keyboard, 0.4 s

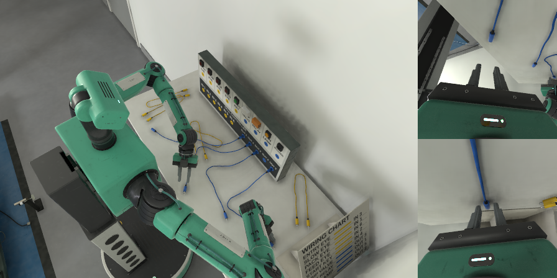R 278 1304 345, 49 76 -42, 65 0 76, 29. L -113 1217 609, -10 77 -64, 99 0 -15, 30. Base. Camera 2127, 0 82 57, 100 0 0

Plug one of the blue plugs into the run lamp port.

R> d1 f4 w1
